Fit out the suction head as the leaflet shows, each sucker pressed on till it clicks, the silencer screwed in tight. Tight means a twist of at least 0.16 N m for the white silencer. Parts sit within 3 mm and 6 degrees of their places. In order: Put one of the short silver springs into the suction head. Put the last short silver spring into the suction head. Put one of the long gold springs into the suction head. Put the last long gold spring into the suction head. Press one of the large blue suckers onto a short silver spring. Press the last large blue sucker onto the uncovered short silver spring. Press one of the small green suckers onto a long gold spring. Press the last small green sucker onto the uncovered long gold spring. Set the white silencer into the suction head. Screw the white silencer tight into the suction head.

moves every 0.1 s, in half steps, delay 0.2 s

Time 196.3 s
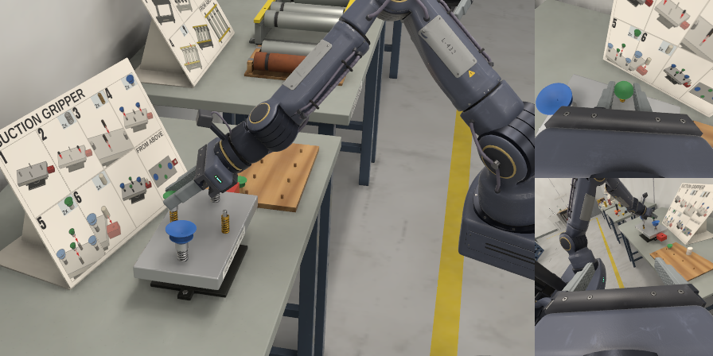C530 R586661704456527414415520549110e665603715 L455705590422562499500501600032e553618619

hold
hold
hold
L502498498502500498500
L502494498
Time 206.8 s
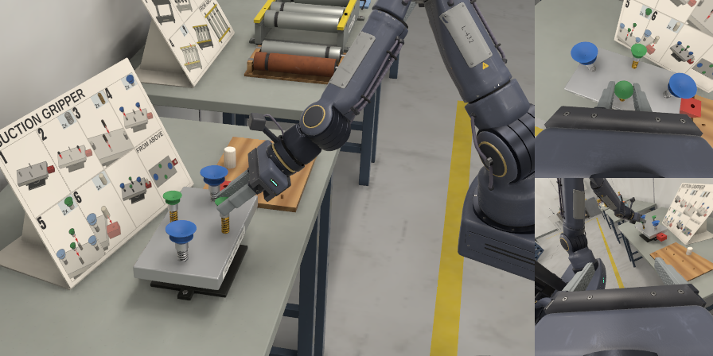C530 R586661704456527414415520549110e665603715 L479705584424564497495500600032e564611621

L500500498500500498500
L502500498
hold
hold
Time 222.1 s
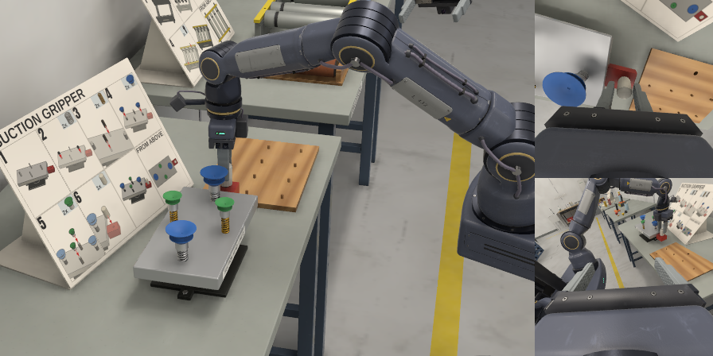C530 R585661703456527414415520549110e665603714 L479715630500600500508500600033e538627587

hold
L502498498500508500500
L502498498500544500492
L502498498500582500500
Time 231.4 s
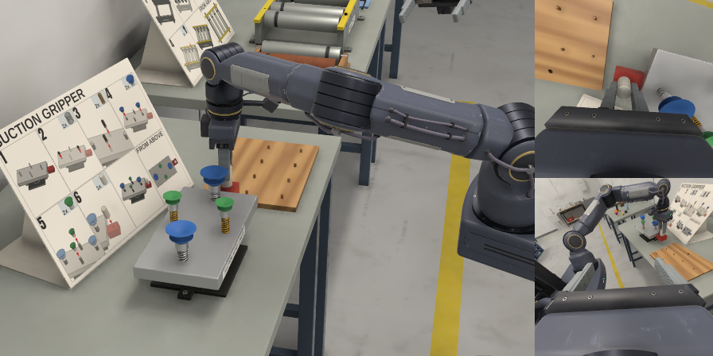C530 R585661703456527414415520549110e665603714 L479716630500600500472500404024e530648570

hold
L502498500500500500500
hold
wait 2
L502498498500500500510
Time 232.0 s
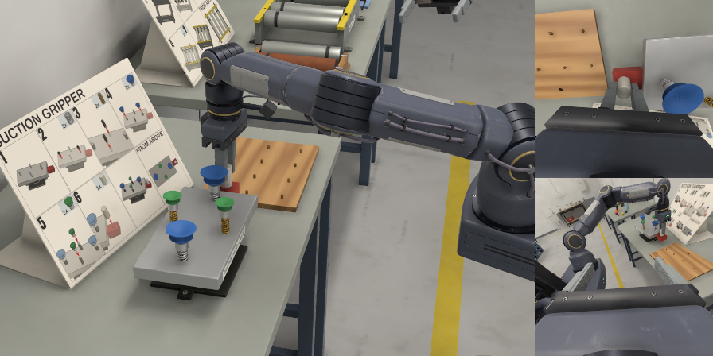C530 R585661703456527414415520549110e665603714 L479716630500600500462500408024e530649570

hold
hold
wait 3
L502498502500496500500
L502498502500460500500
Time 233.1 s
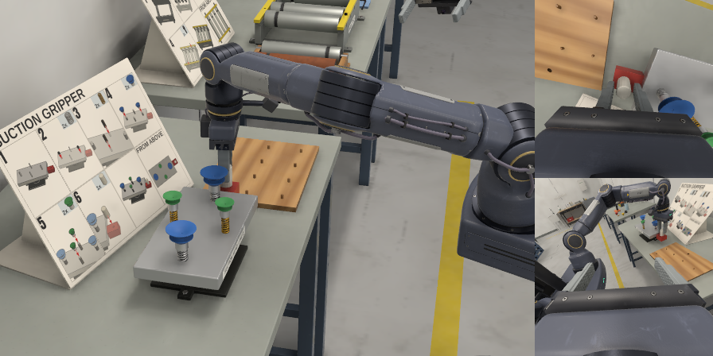C530 R585661703456527414415520549110e665603714 L479716630500600500511500401034e530646571

L502498500500390500500
L502498500500392500500
L504498500500392500500
L502498500500390500500
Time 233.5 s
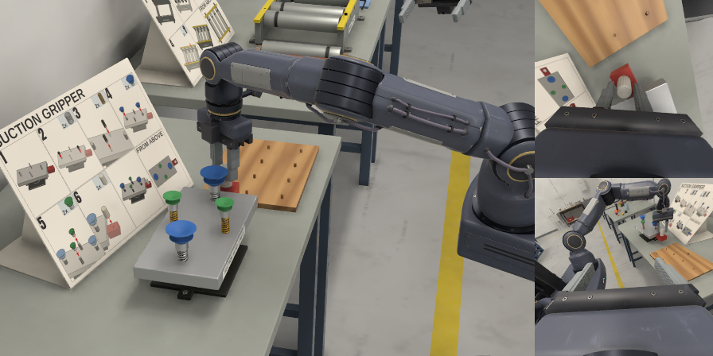C530 R585661703456527414415520549110e665603714 L479716630500600499581500441034e531643573

L502498500500390500500
L502498500500392500500
L502498500500390502500
L502498500500392502500
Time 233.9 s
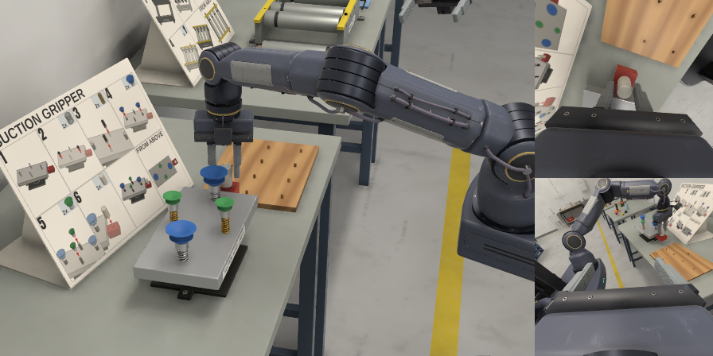C530 R585661703456527414415520549110e665603714 L479716630501600499598499520034e532640576

L502498500500392500500
L502498500500390500500
L502498498500390500500
L504498498500390500500
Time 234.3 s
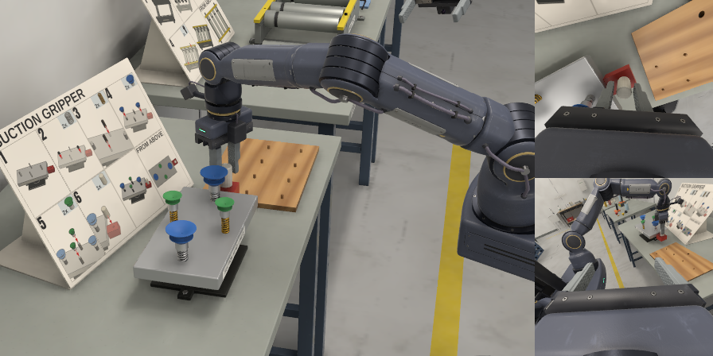C530 R585661703456527414415520549110e665603714 L479716630501600500552500585034e533636578

L502498500500392500500
L502498500500390500500
L502498500500392500500
L502498500500392500500
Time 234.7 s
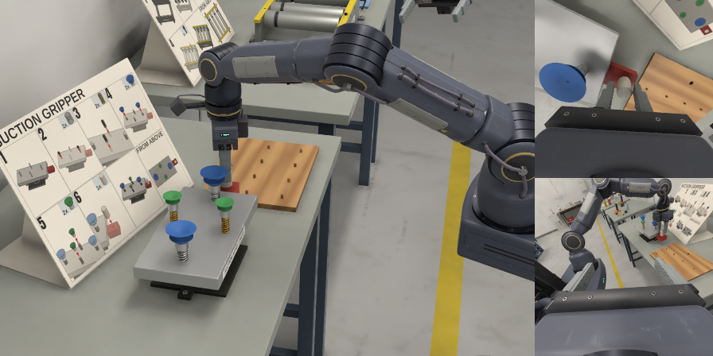C530 R585661703456527414415520549110e665603714 L479716630501600500473500596034e535633581

L502498500500392500500
L502498498498390500500
L502498500498392500500
L502498500500390500500
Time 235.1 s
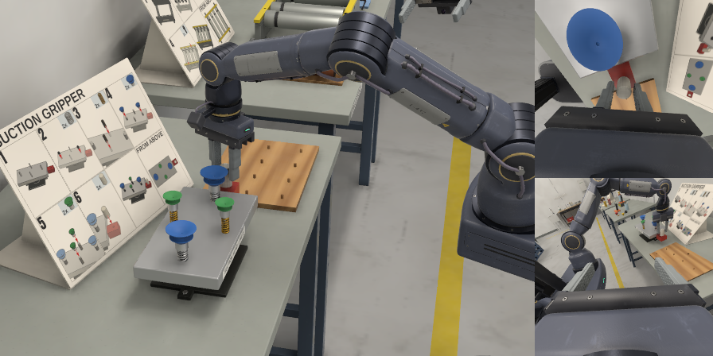C530 R585661703456527414415520549110e665603714 L479716630500600500411500546034e537630584

L502498498500394500500
L500498498500428502500
L500498500500472502500
hold
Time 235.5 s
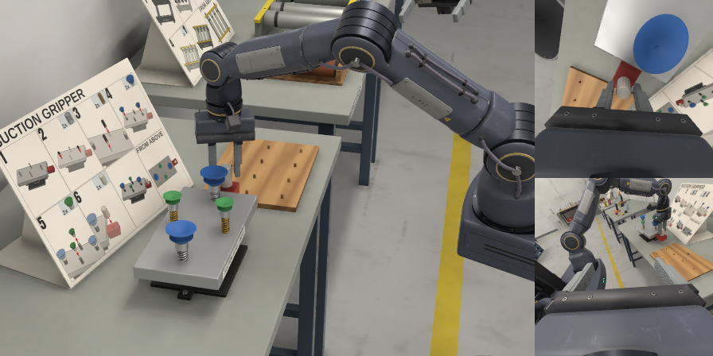C530 R585661703456527414415520549110e665603714 L479716630500600500403500476034e538627587

L502498500500500500484
hold
hold
hold
hold
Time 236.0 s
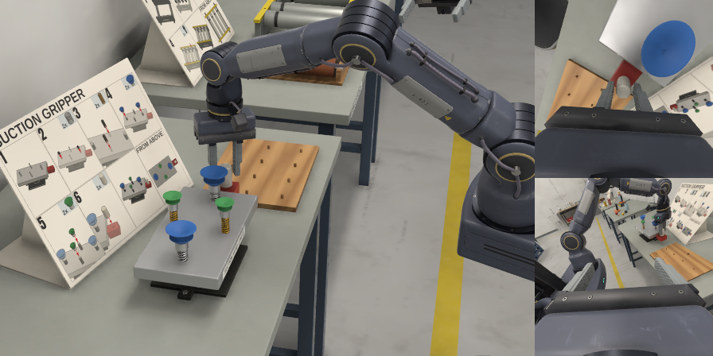C530 R585661703456527414415520549110e665603714 L479716630499600500404499473031e538627588

hold
L502498498500504500500
L502500498500538500491
L502500498500582500500
L502500498500606500500
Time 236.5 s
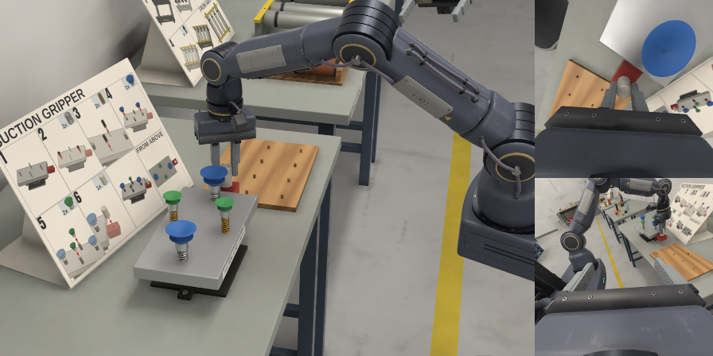C530 R585661703456527414415520549110e665603714 L479716630500600500402500478024e538627587

L502500498500608500500
L502500498500610500500
L502500498500608500500
L500500498500610500500
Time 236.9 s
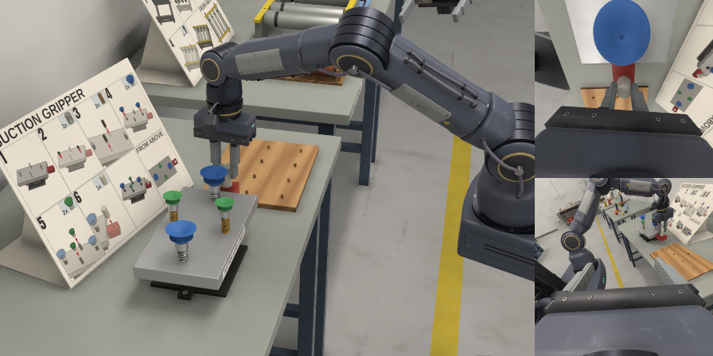C530 R585661703456527414415520549110e665603714 L479716630500600501415500553024e536630583

L500500498500612500500
L500500498500612500500
L500500498500608500500
L500500498500610500500
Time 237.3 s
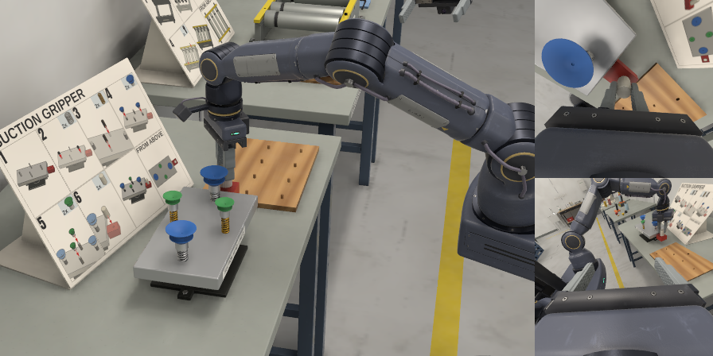C530 R586661703456527414415520549110e665603714 L479716630501600501482500598024e535634580

L500500498500610500500
L500500498500610502500
L500500498500612502500
L500500498500608500500
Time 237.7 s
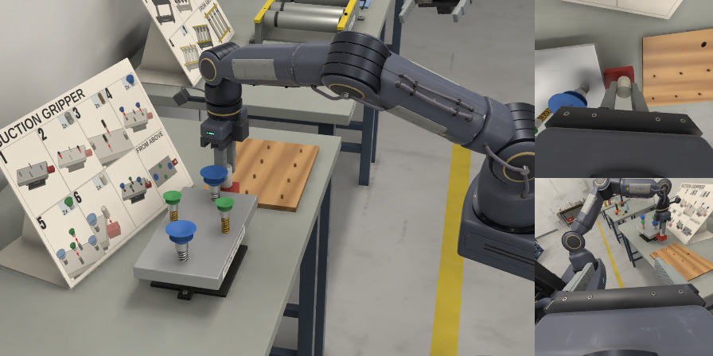C530 R585661703456527414415520549110e665603714 L479716630501600500561499580024e533637577

L500500498500610500500
L500500500500610502500
L500500500500608502500
L502500500500612500500
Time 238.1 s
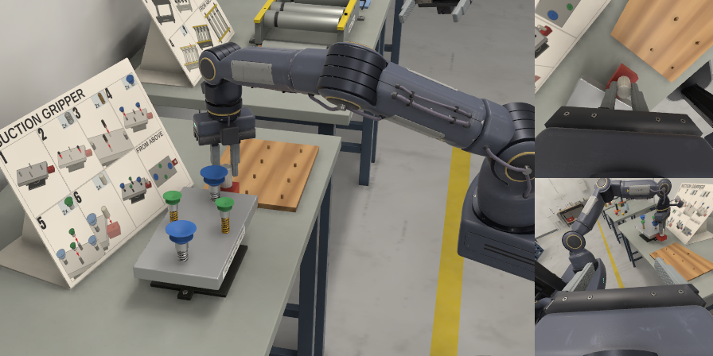C530 R585661703456527414415520549110e665603714 L479716630501600499599499510024e532641575

L502500500500610500500
L502500498500610500500
L502500498500612500500
L502500498500612500500
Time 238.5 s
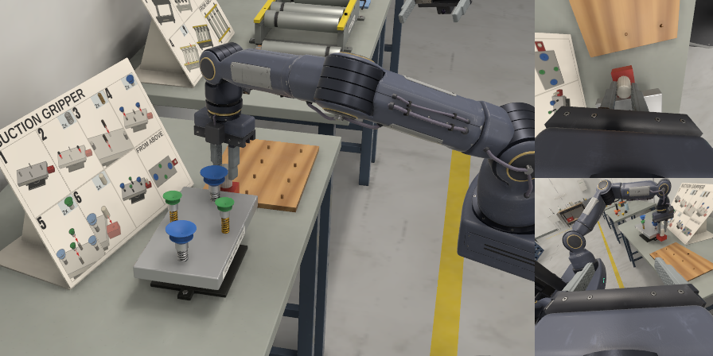C530 R585661703456527414415520549110e665603714 L479716630500600499574499433024e531644573

L502500498500612500500
L502500498500610500500
L502500498500604500500
L502500498500572500500
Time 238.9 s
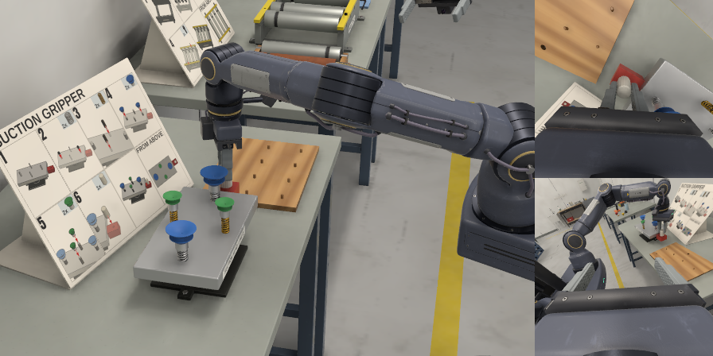C530 R585661703456527414415520549110e665603714 L479716630499600500499500400024e530647571

L502500498500532500500
hold
hold
L502500498500498500510
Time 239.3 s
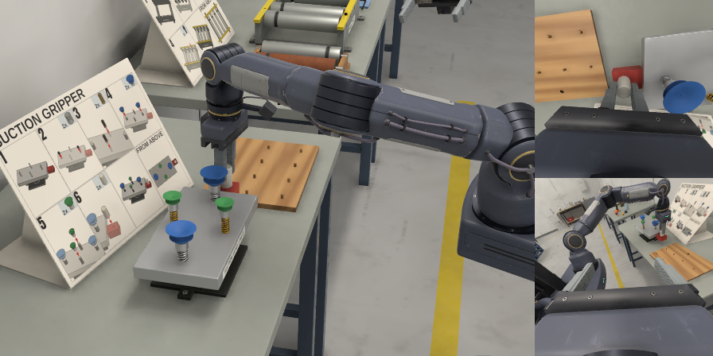C530 R585661703456527414415520549110e665603714 L479716630499600500457500410024e529649570

hold
hold
hold
L502498500500496500500
L502496502500462500500
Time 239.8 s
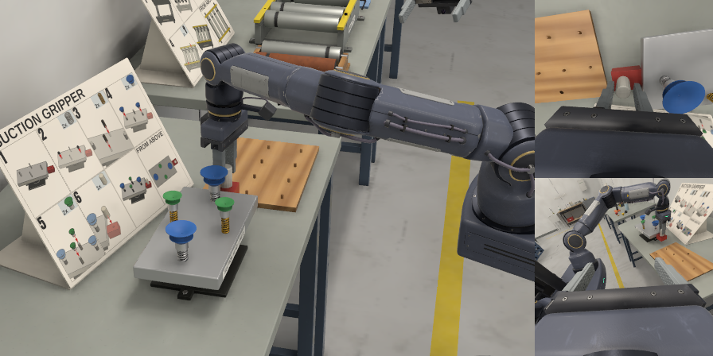C530 R585661703456527414415520549110e665603714 L479716630499600500458500409034e530649570

L502496502500418500500
L502498500500396500500
L502498498500390500500
L502498500502392500500
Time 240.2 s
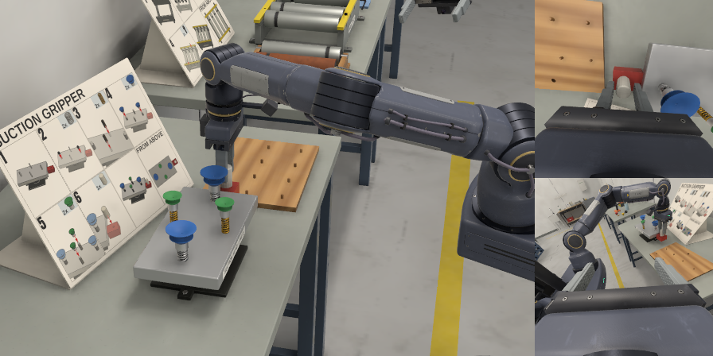C530 R585661703456527414415520549110e665603714 L479716630500600499497499400034e530647571

L502498500500390502500
L502498500500390502500
L504498500500392500500
L502498500500390500500
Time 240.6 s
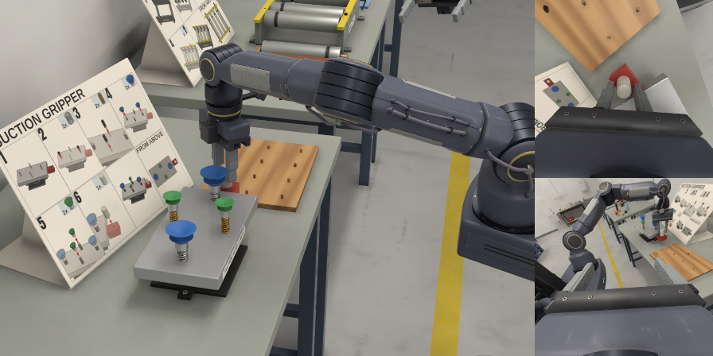C530 R585661703456527414415520549110e665603714 L479716630500600499572500430034e531643573

L500498500500388500500
L502498500500388500500
L504498500500392500500
L502498500500390502500
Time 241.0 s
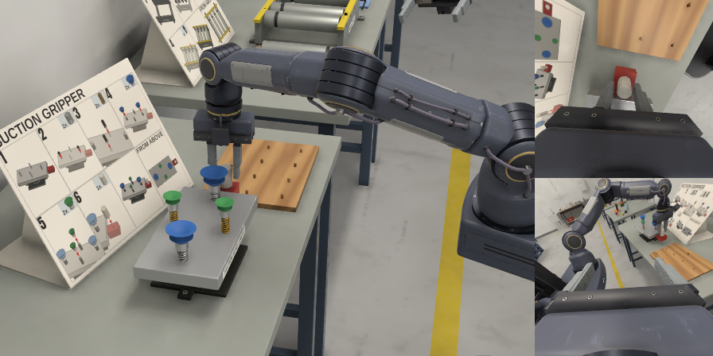C530 R585661703456527414415520549110e665603714 L479716630501600499600499506034e532640576

L502498498500388502500
L502498500500390500500
L502498500500392500500
L502498500500392500500
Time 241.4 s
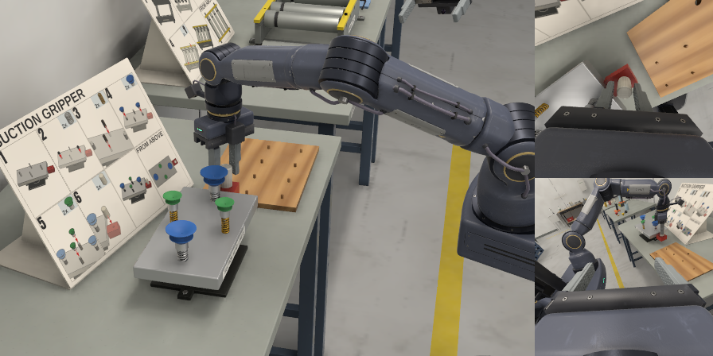C530 R585661703456527414415520549110e665603714 L479716630501600500562500578034e533636578

L502498498500390500500
L502498500500388500500
L502498500500392500500
L502498500500392500500
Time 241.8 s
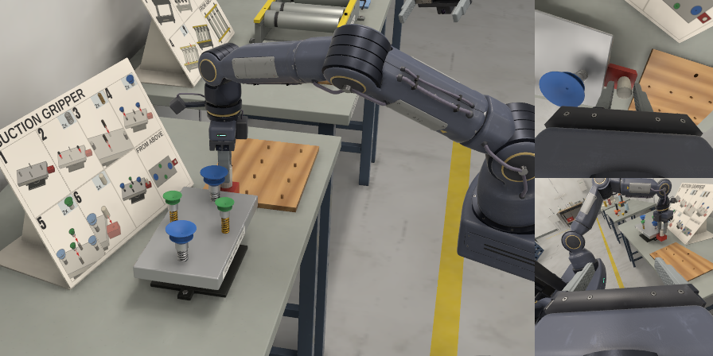C530 R585661703456527414415520549110e665603714 L479716630501600500484500599034e535633581

L502498500500392500500
L502498498500392500500
L502498498500390500500
L502498500500388500500
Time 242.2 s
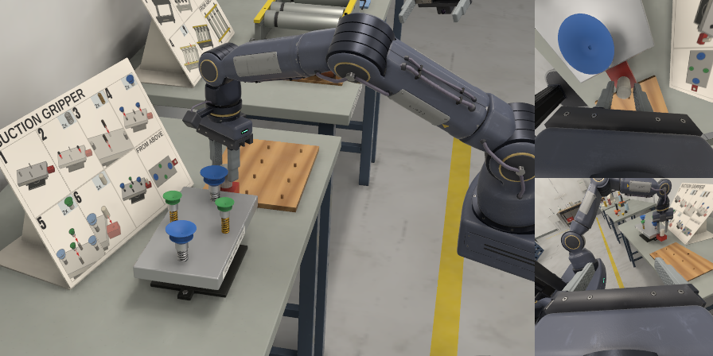C530 R585661703456527414415520549110e665603714 L479716630500600501417500556034e537630584

L502498500500394500500
L502498500500428500500
L502498498498470500500
hold
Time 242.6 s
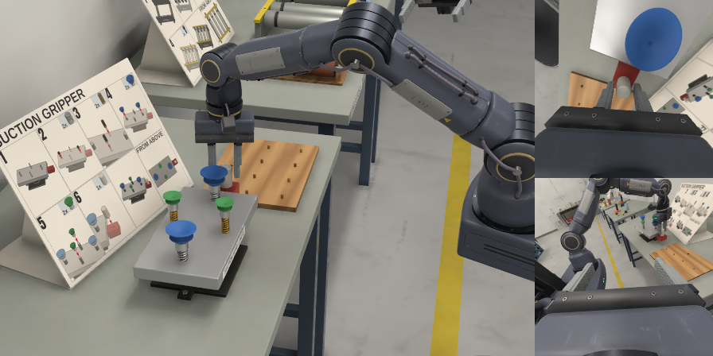C530 R585661703456527414415520549110e665603714 L479716630500600501402500480034e538627587

L502500500500500500485
hold
hold
hold
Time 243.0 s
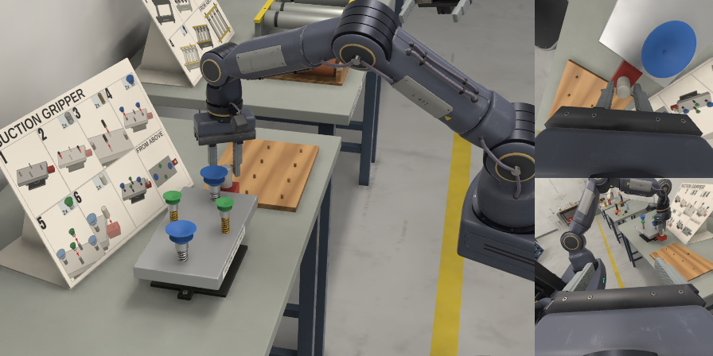C530 R585661703456527414415520549110e665603714 L479716630500600500404500474034e538627588

hold
hold
L502498498500504500492
L502498498500538500500
L502498498500582500500
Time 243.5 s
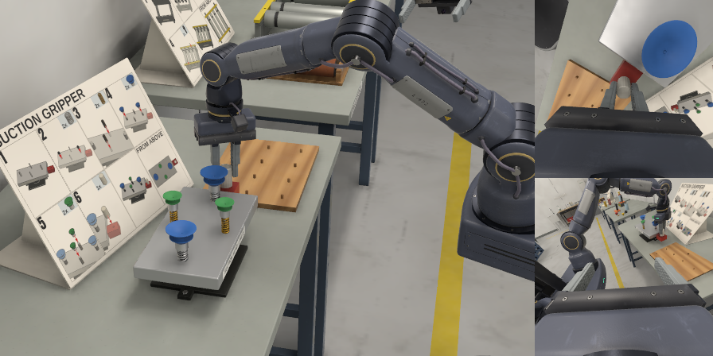C530 R585661703456527414415520549110e665603714 L479716630500600500403500475024e538627588

L502498498500604500500
L502498498500610500500
L502498498500612500500
L502498498500608500500
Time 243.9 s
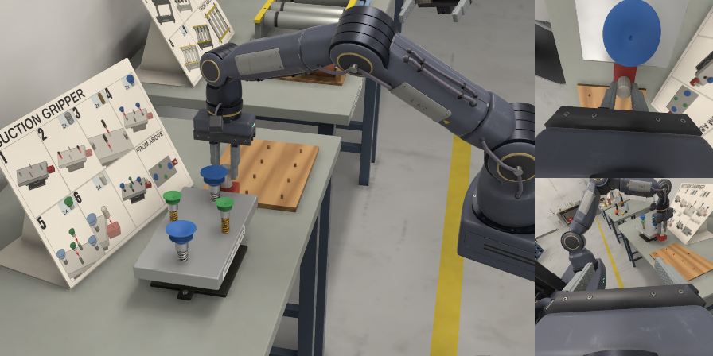C530 R585661703456527414415520549110e665603714 L479716630500600500410500544024e537630584

L502498498500610500500
L502498498500612500500
L502498498500612500500
L502498498500608500500
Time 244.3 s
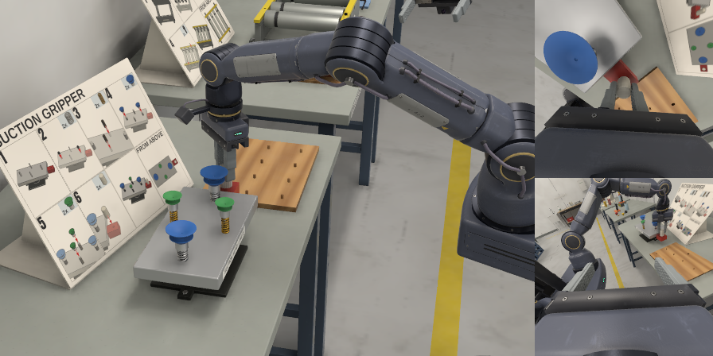C530 R585661703456527414415520549110e665603714 L479716630500600500472500596024e535633581

L502498498500610500500
L502498498500610500500
L502498498500610500500
L502498498500610500500
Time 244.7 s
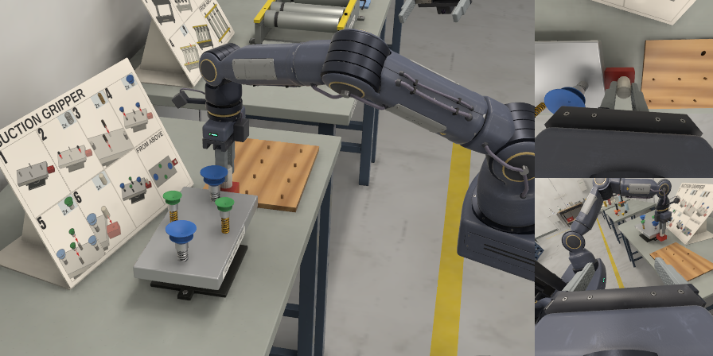C530 R585661703456527414415520549110e665603714 L479716630501600500552500586024e533636578

L502498498500610500500
L502498498500610500500
L502498498500610500500
L502498498500612500500
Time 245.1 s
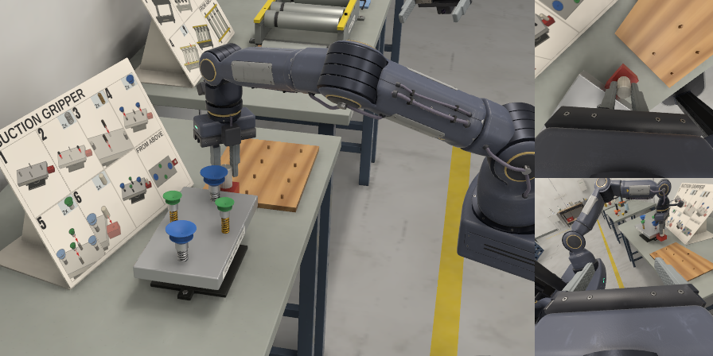C530 R585661703456527414415520549110e665603714 L479716630500600500598500520024e532640575

L502498498500612500500
L502498498500608500500
L502498498500612500500
L502498498500610500500
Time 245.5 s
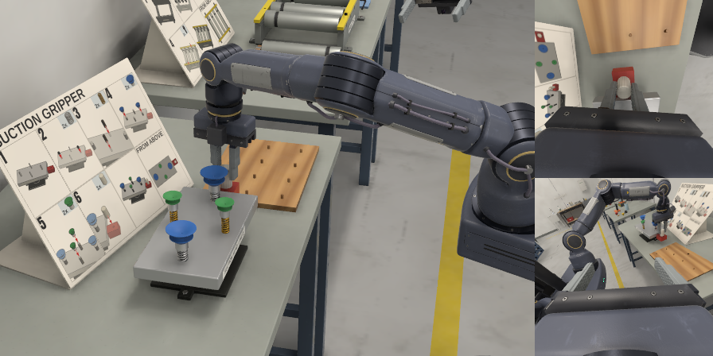C530 R585661703456527414415520549110e665603714 L479716630500600500580500440024e531643573

L502498498500610500500
L502498498500612500500
L502498498500610500500
L502498498500608500500
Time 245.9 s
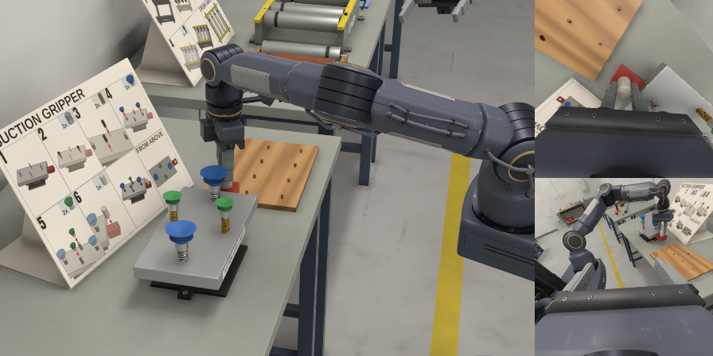C530 R585661703456527414415520549110e665603714 L479716630500600500510500401024e530647571

L502498498500572500500
L502498498500530500500
hold
hold
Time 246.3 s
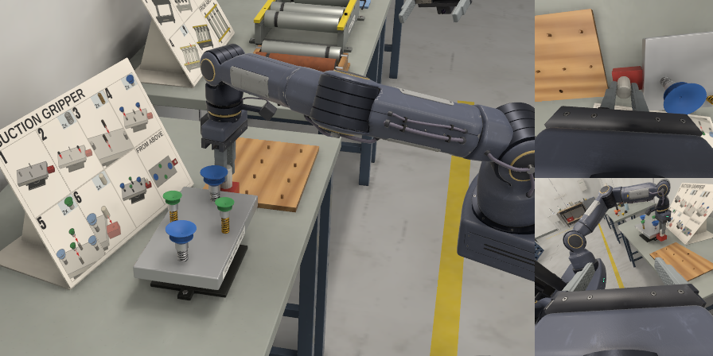C530 R585661703456527414415520549110e665603714 L479716630500600500458500409024e529649570

L502498498500498500510
hold
hold
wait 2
L502498502500500500500
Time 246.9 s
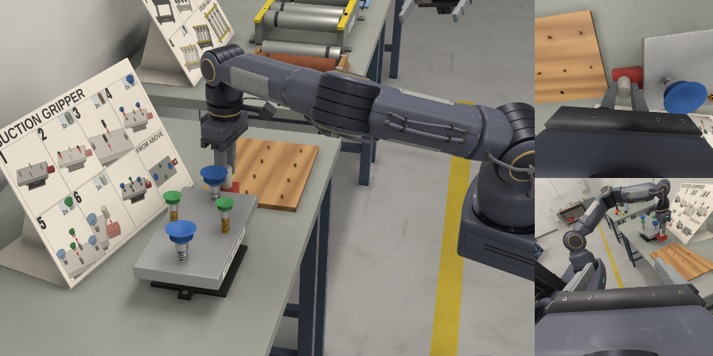C530 R585661703456527414415520549110e665603714 L479716630500600500458500409034e529649570

L502498502500484500500
L502498500500440500500
L502498500500404500500
L502498500500392500500
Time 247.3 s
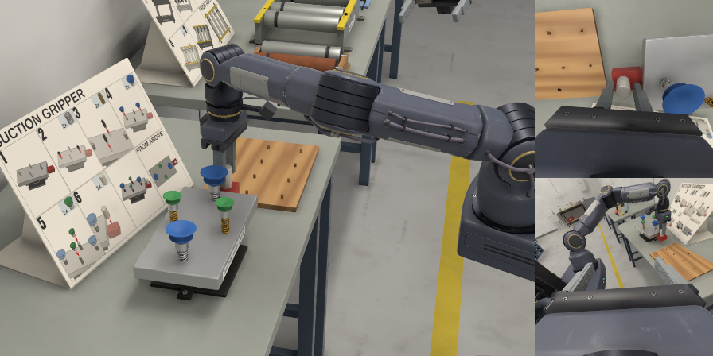C530 R585661703456527414415520549110e665603714 L479716630500600500477500403034e530648571

L502498500500390500500
L502498500500392502500
L502498500500390502500
L502498500500388500500
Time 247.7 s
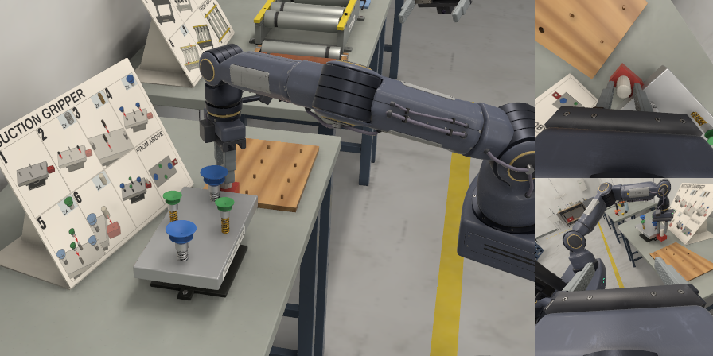C530 R585661703456527414415520549110e665603714 L479716630500600499555500416034e531645572

L502498500500390500500
L502498500500390500500
L502498498500390500500
L502498500500388500500e503492508
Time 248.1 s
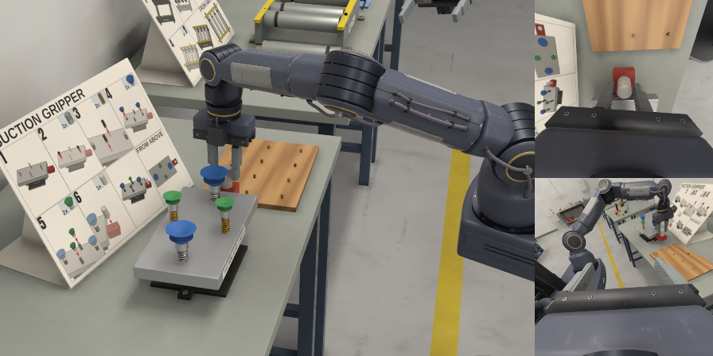C530 R585661703456527414415520549110e665603714 L479716630500600499599499484034e532641575

L504498502500392502500
L502498500500392502500
L502498498500388500500
L502498498500388500500
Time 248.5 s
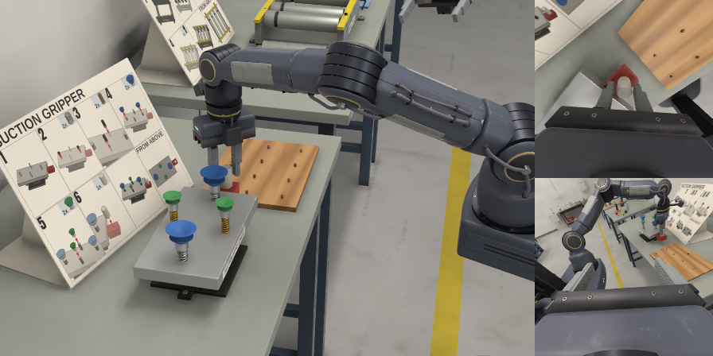C530 R585661703456527414415520549110e665603714 L479716630500600500578500563034e533638576

L502498500500392500500
L502498500500390500500
L502498500500390502500
L502498500500392502500
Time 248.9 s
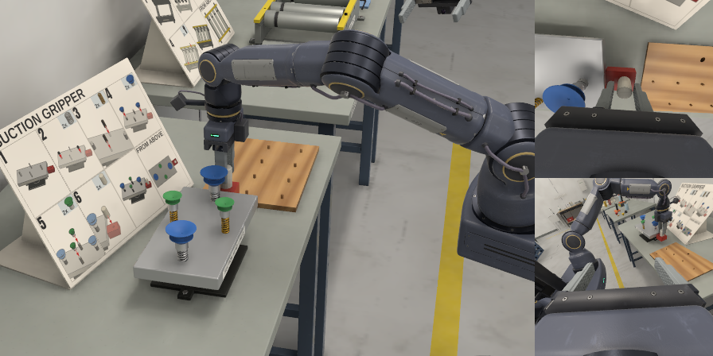C530 R585661703456527414415520549110e665603714 L479716630501600500505500600034e534635579

L502498500500390500500
L502498500500388500500
L502498500500392500500
L502498500500392500500
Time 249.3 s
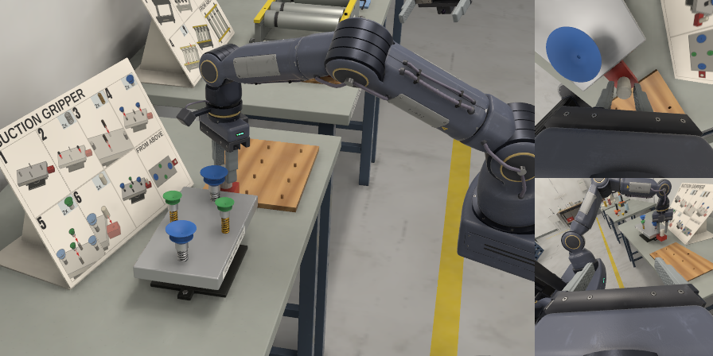C530 R585661703456527414415520549110e665603714 L479716630500600500430500571034e536631582

L502498500500390500500
L502498498500390500500
L502498498500408500500
L502498500500448500500
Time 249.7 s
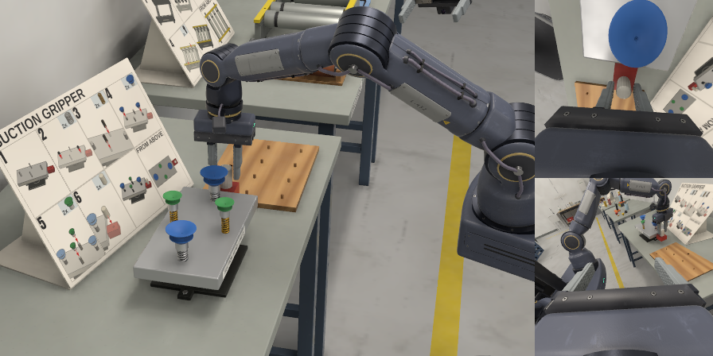C530 R585661703456527414415520549110e665603714 L479717630500600500400500497034e537628586

L502498500
hold
L502498500500502500485
hold
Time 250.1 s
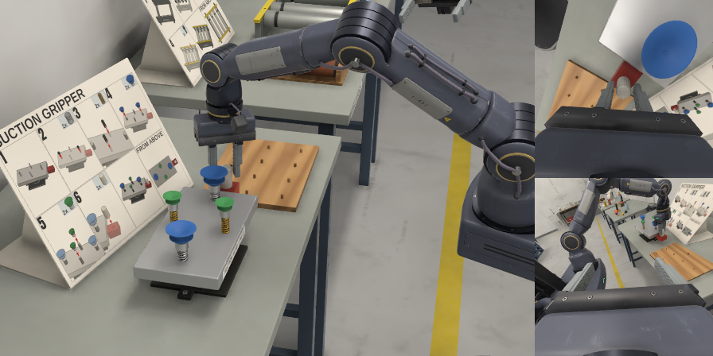C530 R585661703456527414415520549110e665603714 L479716630500600500403500474034e538628587

hold
hold
hold
hold
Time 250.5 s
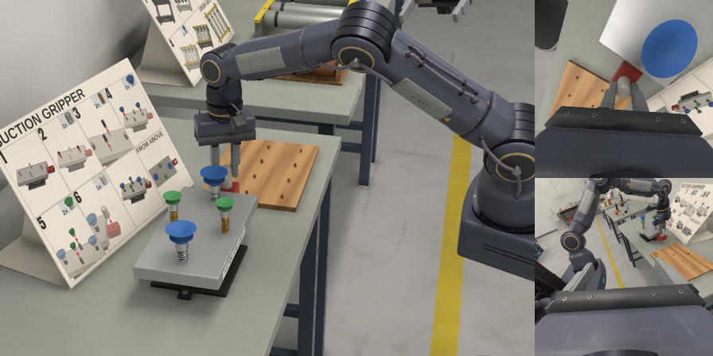C530 R585661703456527414415520549110e665603714 L479716630500600500403500475025e538628587

L502498498500516500492
L502498498500556500500
L502498498500590500500
L502498498500604500500
L502498498500606500500
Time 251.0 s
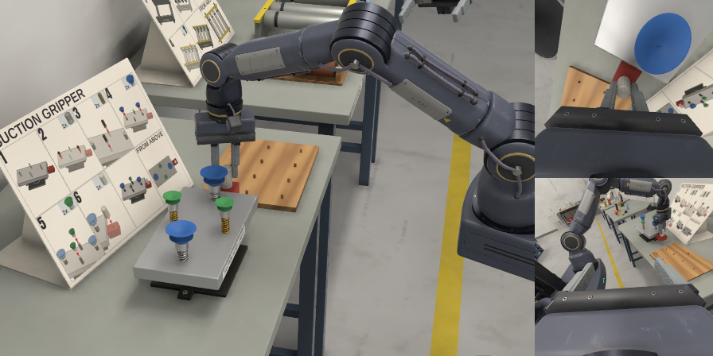C530 R585661704456527414415520549110e665603714 L479716630500600500400500502024e537629585

L502498498500606500500
L502498498500606500500
L502498498500606500500
L502498498500604500500
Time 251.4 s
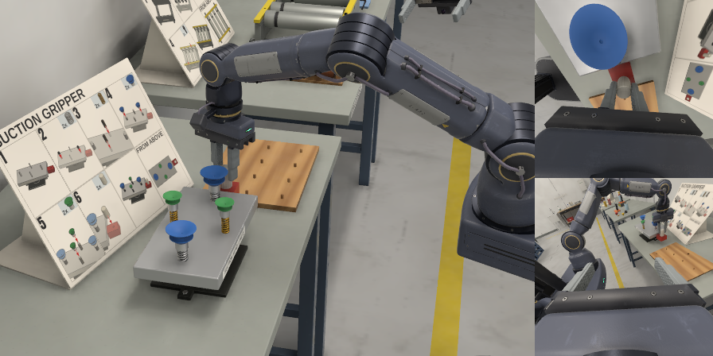C530 R585661703456527414415520549110e665603714 L479716630500600500432500573024e535632582

L502498498500604500500
L502498498500606500500
L502498498500606500500
L502500498500606500500
